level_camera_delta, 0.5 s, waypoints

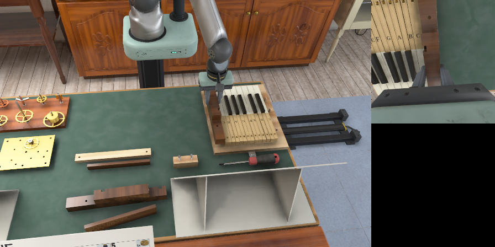R 118 807 795, 0 100 0, -99 0 -12, 32. Base. Camera 891, 2 76 65, 100 -2 0

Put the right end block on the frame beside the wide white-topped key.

R500512500500500500468
